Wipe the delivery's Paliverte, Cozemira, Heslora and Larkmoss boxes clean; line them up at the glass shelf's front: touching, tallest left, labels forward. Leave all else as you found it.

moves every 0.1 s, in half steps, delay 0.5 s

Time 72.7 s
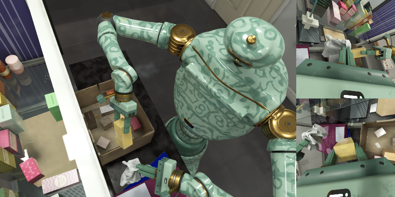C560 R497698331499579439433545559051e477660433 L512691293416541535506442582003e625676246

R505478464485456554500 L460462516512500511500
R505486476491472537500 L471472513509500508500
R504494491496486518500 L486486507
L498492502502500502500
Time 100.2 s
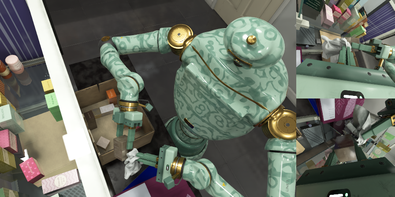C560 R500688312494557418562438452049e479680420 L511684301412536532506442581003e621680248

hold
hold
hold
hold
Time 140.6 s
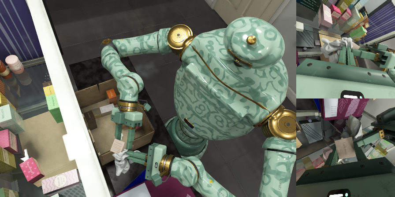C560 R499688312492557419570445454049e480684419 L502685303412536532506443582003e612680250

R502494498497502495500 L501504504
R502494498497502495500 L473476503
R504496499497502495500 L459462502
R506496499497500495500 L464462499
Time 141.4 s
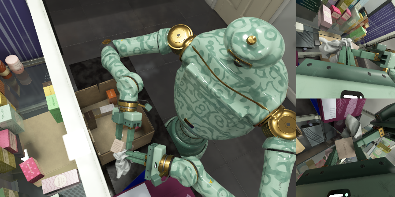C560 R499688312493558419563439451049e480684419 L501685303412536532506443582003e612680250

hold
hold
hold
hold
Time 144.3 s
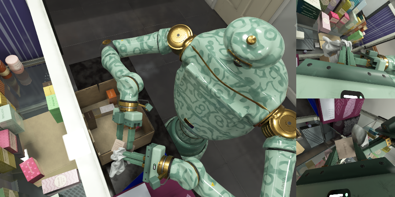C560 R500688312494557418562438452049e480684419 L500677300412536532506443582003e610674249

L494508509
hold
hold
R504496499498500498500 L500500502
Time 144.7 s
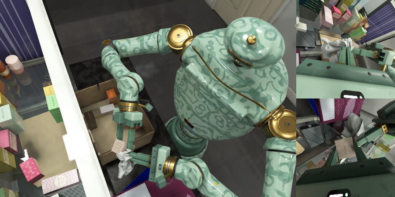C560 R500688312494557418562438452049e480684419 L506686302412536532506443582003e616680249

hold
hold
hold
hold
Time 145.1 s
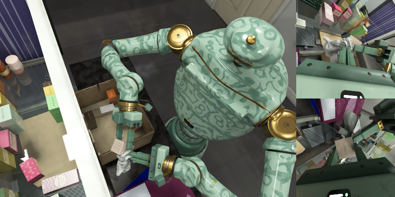C560 R499688312494558418562438452049e480684419 L505689303412536532506443582003e615682250

hold
R504498499498498502500 L483484503
R504498499499496504500 L467470502
R504498499499496504500 L461462502
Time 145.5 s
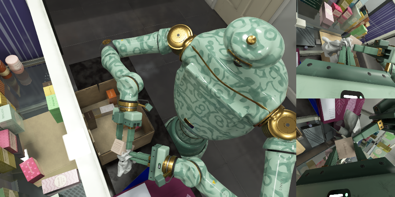C560 R499688312494558419562438451049e480684419 L506689303412536532506443582003e615682250

R504496499499494504500 L465466501
L491490504
R507496497499494504500 L520520504
R507496497499494506500 L536540505e533522498
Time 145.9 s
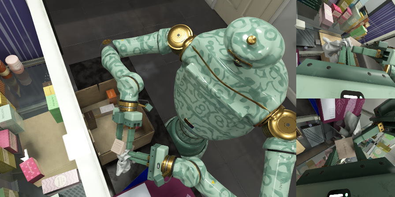C560 R499688312493557418563439452049e480684419 L504687303412536532506443582003e614682250

L534540505
R502496498497496504500 L507512504
R502496500497496504500 L481480502
R504496501497494504500 L465462501
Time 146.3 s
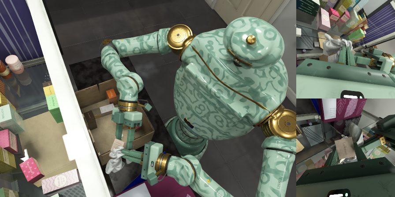C560 R499688312494558419566441453049e480684419 L500682303412536532506443582003e608678250

R504498499499494504500 L467462502
R506498499499494504500 L491490502
R507496497499494504500 L518522504
R507496497499496506500 L531542506
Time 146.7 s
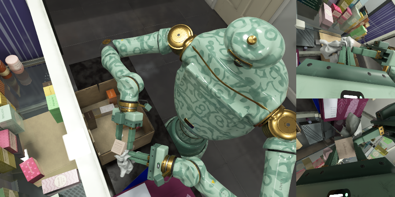C560 R499688312493558419569444455049e480684419 L504687303412536532506443582003e614681250

R504496499498494508500 L533542507
R504496501499480524500 L529516500
R504496501501464545500 L522488494498500500500
R502498500503450568500 L515470495496498499500
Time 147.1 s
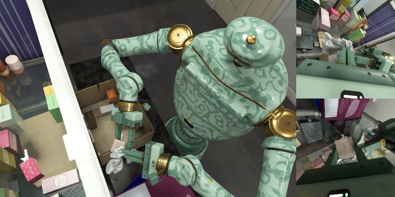C560 R499688312494558419572446456049e480683419 L500683303412536532506443582003e609677250

R500498500503440584500 L514470501495498497500
R500498500506436593500 L509476506495496497500
R500498502506436591500 L502482511494496499500
R500500502504450572500 L495496515496498499500
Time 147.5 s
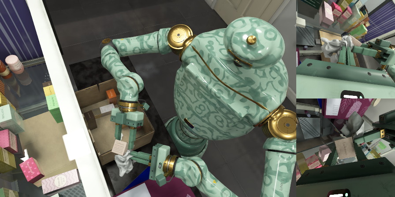C560 R500688312494557418583457464049e480683419 L507688303412536532506443582003e615682250

R500500502502464549500 L490506518
R502500500501482525500 L491508513498500500500
R502496500500494508500 L497504505
R504496499
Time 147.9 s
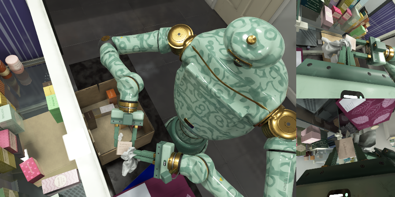C560 R500687312494557418599516504049e479680420 L509683304412539528503446584003e616678248

hold
hold
hold
hold
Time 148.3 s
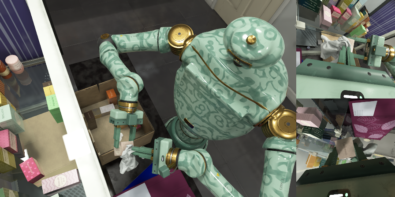C560 R499688312494558419586544524049e478678421 L507683306412539527503448585003e612679249

R504496501498498500500 L484494499
R502496500498496502500 L466486495
R502496498498496502500 L456480493
R504496499499496504500 L462482494
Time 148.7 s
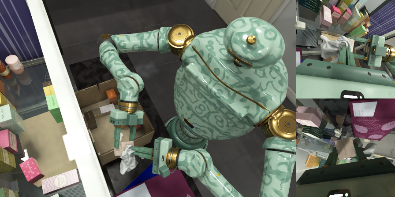C560 R500688312493558419586545525049e478677420 L507683306412539527503448585003e612679249

R506494499499496504500 L491496502
R506494499497496504500 L522512513
R506494499497496504500 L539522520
R504494501497496504500 L535524519
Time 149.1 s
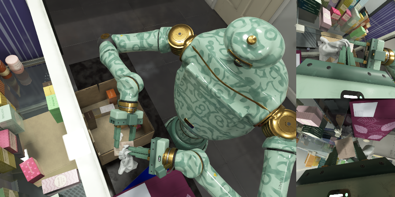C560 R499688312493558419585546526049e478677421 L503681306412539527503448585003e610678250

R502494500499496504500 L508508510
R502496498497496504500 L480490500
R502496498497496504500 L463480492e471474502
R504496501499496504500 L465480493
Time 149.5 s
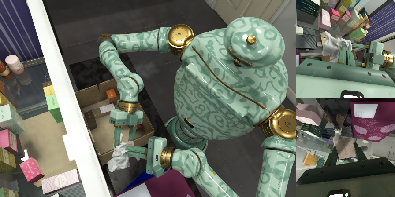C560 R500688312494558419583549528049e478677420 L503681306412539527503448585003e608677250

R506496501499494504500 L491494502
L520514514
R504496499497496504500 L534526521
R502494498498494508500 L535526519
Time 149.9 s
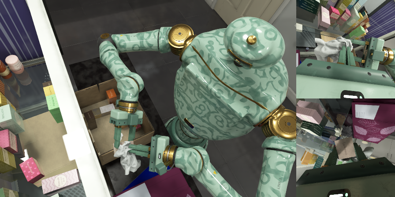C560 R499688312493557418580552530049e478677421 L504681307412539527503448585003e609678250

R502494500501480525500 L527512506
R502496500501466545500 L518496489502502500500
R502498500503452568500 L512490482506502501500
R500500500503440584500 L510496480506504501500
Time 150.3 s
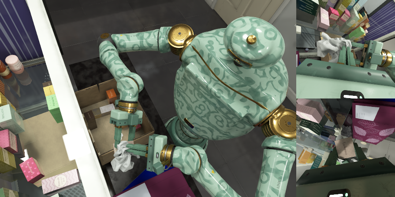C560 R500688312494558419578554532049e478677421 L504681308412539527503448585003e607676250

R500500502506436591500 L506502481506504501500
R500500502506436591500 L501506486506502501500
R502498502504448572500 L492514500506502501500
R500498500502464549500 L485522511
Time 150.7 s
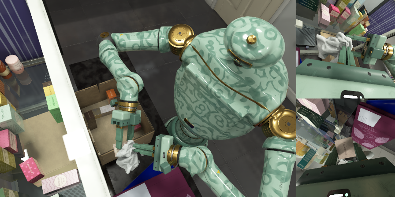C560 R500688312494557418556570545049e478676421 L509682308412539528504447585003e611679250

R500500502501482525500 L487516512
R500498500500494508500
L500502502
R504496499
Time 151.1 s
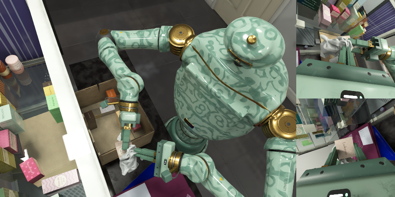C560 R500688312494557418481580557049e477672421 L509683305412537531506443582003e616678248

hold
hold
hold
R504496499498498500500 L481500492
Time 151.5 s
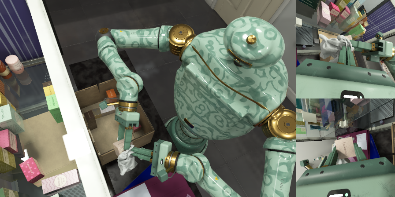C560 R499688312494558419462574555049e477671422 L507685306412536532506443582003e614681250

R504496499498498502500 L461498482
R502496498497496504500 L452496476
L454494476
R506496499499496504500 L488500498
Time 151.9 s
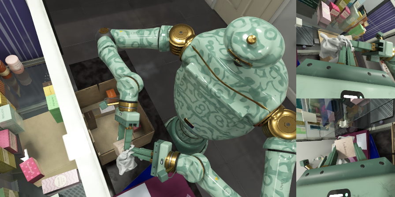C560 R499688312494558419462574555049e477670422 L507686306412536532506443582003e615681250

R506496499499496504500 L525506517
R504494499499494504500 L547510530
R502494498497496504500 L543510529
R500496498497498504500 L510506510
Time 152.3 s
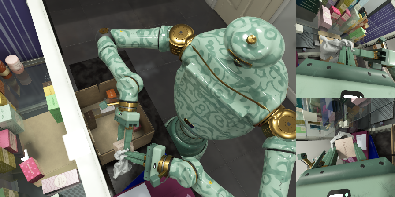C560 R499688312493557418459573555049e477671422 L500685302412536532506442581003e611679250

R498498498497498504500 L477498493500502500500
R501498496499498504500 L457492479
R504496499500496502500 L460492478e474476499
R506494499498496502500 L491498496
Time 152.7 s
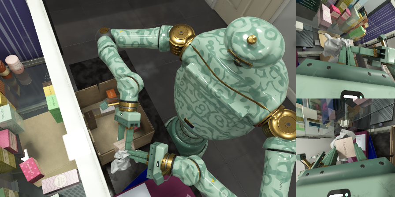C560 R500688312494558419454571554049e476670422 L505686305412536532506443582003e613680250

R506496499497496504500 L525508519
R504496499497496504500 L544514533
R502494498498494508500 L545512531
R500494498499482524500 L531504517504502501500
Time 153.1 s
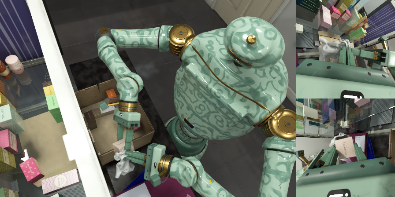C560 R499688312493558419451569553049e476670422 L500685302412536532506443582003e611680250

R498496498501468545500 L516494501510506502500
R496500497503454568500 L504492491516510503500
R498502500505440585500 L495494483521512506500
R500498502506434593500 L493500482523514507500
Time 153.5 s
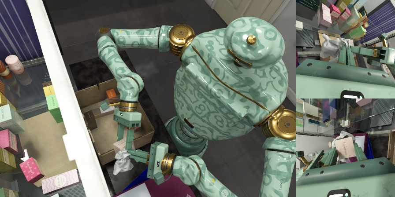C560 R500688312494558418447567551049e476670422 L505686305412536532506443582003e613680250

R500498502505436589500 L493500482521512506500
R502498500504448572500 L490504490515508505500
R502498500502464549500 L485512501509504504500
R502498500501482525500 L490510508
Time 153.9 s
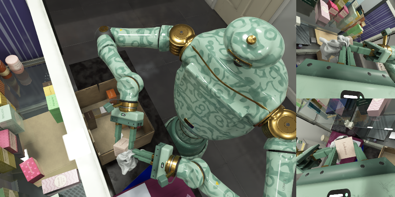C560 R500688312494557418414539533049e476668422 L508686305413532538511437577003e617681249

hold
R506500499500498500500
R506500499
hold
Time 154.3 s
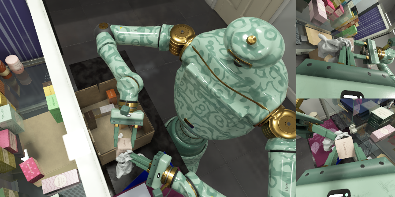C560 R500688312494557418402483495049e476664423 L506687302415522548519428566003e619677247

hold
hold
R506498499500498500500 L479494502
R506498499500496502500 L461488500e462486505
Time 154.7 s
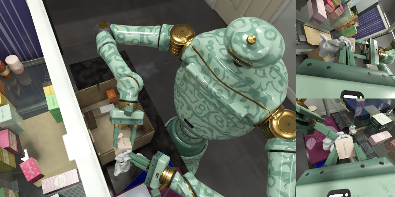C560 R499688312493557418403476491049e476664423 L505688302415521549519427566003e618678248

R511500498500492502500 L451482500
R509500498500494502500 L457484502
R511500498500494502500 L487492505
R519502498500490502500 L518498510
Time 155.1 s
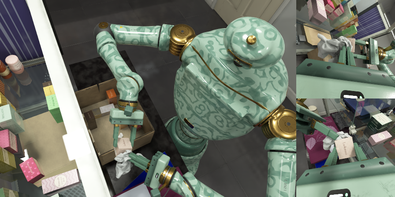C560 R499688312493557418403476491049e476664423 L505688302415522549519427566003e618678248

R505498497499494504500 L542510513
R502496498499496504500 L544510515
R500496498499498504500 L512502511
R500496498497498504500 L479490504
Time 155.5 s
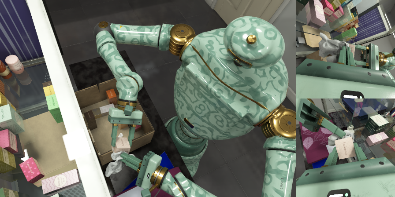C560 R499688312493558419404473489049e476663423 L497685302415522549519427566003e612675249

R500496498497496504500 L459484500
R502498498499496504500 L461484500
R504496499499496504500 L493494507
R507496497499496504500 L526506511
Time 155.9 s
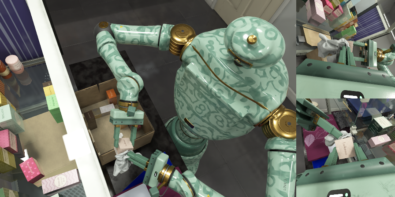C560 R500688312494558419406469485049e476663423 L504686303415521548519427566003e617677248

R504496499499496504500 L545514517
L546512515
L540496502
R500498498498500500500 L533476486e531466486
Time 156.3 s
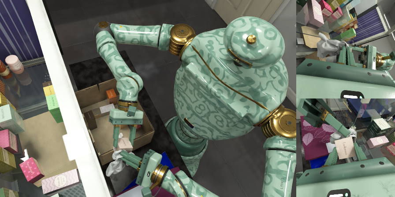C560 R499688312493558418408466483049e476663423 L497683303415521548519427566003e612675248

L521476486
hold
hold
hold
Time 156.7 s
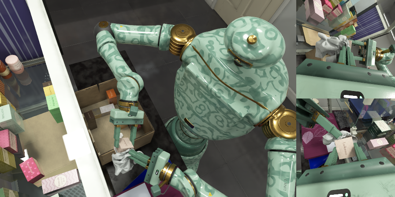C560 R500688312494557418409463481049e476663423 L506685304415521548519427566003e617677248

hold
R500498500500500502500
hold
hold
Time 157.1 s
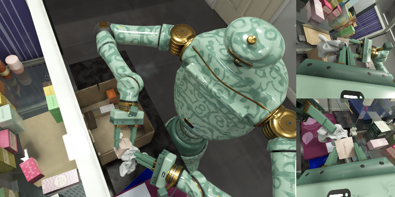C560 R500688312494557418409463481049e476663423 L509682302415521548519427566003e622672246

hold
hold
hold
hold
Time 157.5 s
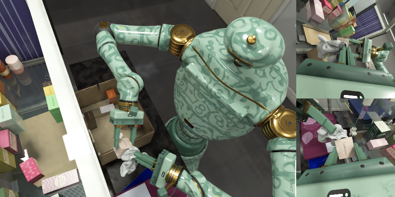C560 R500688312494557418409463481049e476663423 L509682302415521549519427566003e622672246

hold
R496500511502508488500 L507498485498500500500
R487502522504520472500 L514502470495498497500
R478504536504536452500 L510522461484494491500
R470508549505550434500 L499544463472492486500
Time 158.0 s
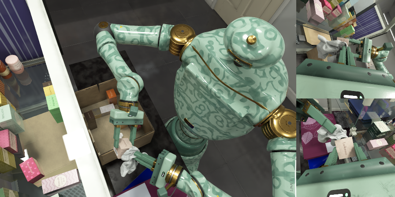C560 R500688312494557418409462481049e476663423 L509682302415521549519427566003e622672246

R463510560506558422500 L489548473470492486500
R461510562506562420500 L488538487476492487500
R463510562506564420500 L493520494486494491500
R463508562508564422500 L498506498
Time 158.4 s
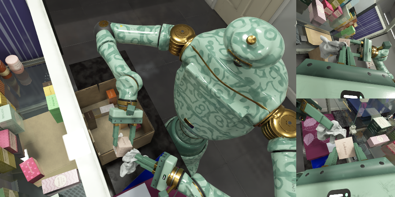C560 R498688314494558419405471486049e476663425 L510682299415523548518428567003e624670245

R461508562510566422500 L500500498498500500500
R461510562510570422500 L502500500
R461510562511570425500
R463510562511570427500
